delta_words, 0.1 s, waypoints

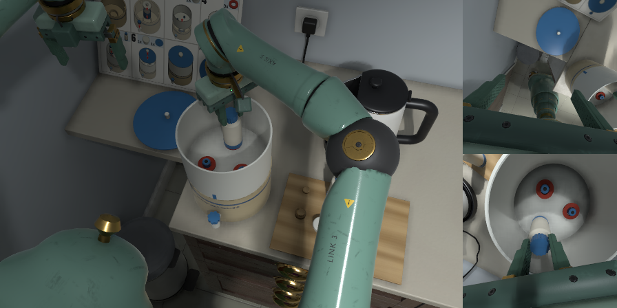R -42 680 491, 0 100 0, -83 0 -56, 29. L -299 566 548, 0 100 0, 99 0 -14, 110. Camera 919, -5 86 50, 100 6 0

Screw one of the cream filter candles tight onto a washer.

R cw 27 close 29 L away 1
